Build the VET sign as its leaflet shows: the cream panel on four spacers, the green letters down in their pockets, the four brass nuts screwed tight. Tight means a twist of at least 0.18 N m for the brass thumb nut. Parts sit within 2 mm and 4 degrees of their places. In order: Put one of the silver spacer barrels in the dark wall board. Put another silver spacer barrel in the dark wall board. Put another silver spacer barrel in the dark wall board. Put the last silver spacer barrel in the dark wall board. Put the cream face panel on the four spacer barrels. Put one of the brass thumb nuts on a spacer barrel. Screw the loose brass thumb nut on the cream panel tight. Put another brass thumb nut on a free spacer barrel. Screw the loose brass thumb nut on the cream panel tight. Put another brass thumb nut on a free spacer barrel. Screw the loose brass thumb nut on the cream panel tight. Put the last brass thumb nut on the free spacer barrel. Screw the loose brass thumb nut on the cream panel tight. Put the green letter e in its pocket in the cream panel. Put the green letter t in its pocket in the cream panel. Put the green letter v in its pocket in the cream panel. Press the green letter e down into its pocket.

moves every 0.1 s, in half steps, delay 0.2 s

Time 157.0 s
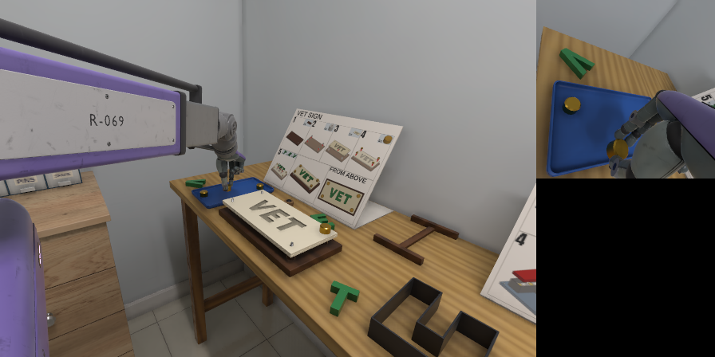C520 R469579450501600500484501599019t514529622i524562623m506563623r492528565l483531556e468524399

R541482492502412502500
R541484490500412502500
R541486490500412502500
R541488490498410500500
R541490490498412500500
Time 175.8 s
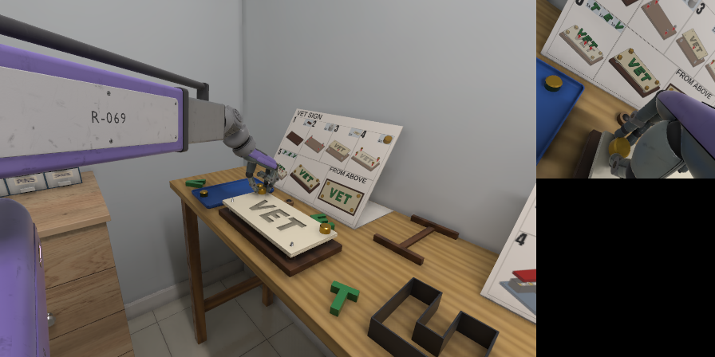C520 R494579443499600501599501511018t516530621i524563623m505563622r492529564l483531556e463524408

R499498496496628499500
R499498496496616499500
R500496498496598501500
R499496496498568500500t500509498i499495499m500496499r500500499
R499496496498534500500t500501500i500499500m500499500r500500499
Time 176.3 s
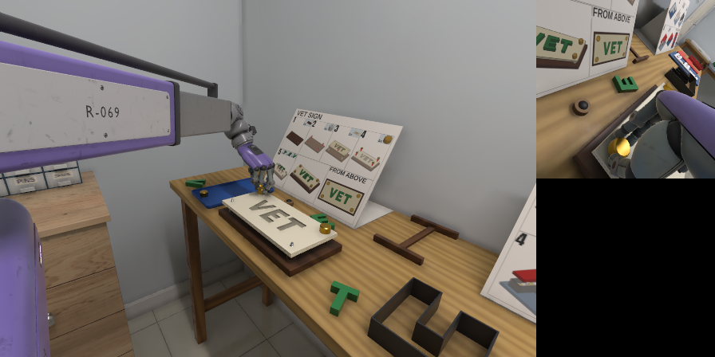C520 R494579443500600500571500429018t516530621i524563623m505563622r492529564l483531556e467525434

Rt500499500i500501500m500501500r499500500
R500498498500500500500i500501500r499500500
Rt500500499i500501500m500501499r500500499
Rt500500499i500501500m500501500r500500499
Rt500496500i499505500m500504500
Rt500495500i499510500m500505500r500501505l500500506
Rt499496500i500506499m501504500r499501506l500500505
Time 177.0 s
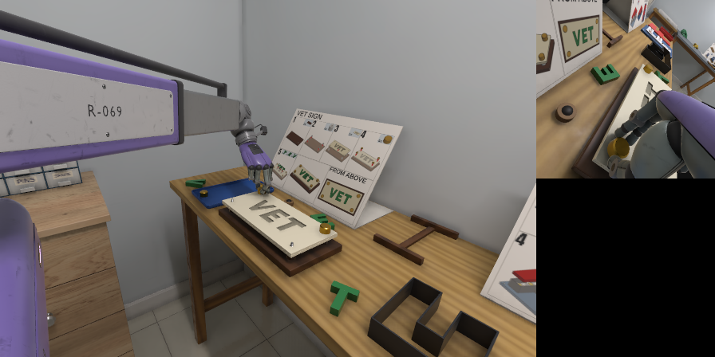C520 R494579442500600500559500419024t516527621i524566623m505566622r492529564l483531557e469525438

Rt499499500i500502499m501503500l500501507
R500498498500488500500i500499500r499500506l500500507
R500498498500464500500t500501500i500499500r500500506
R500498498500432500500r500500505l500500505
R499496496500402500500r500501503l500501504
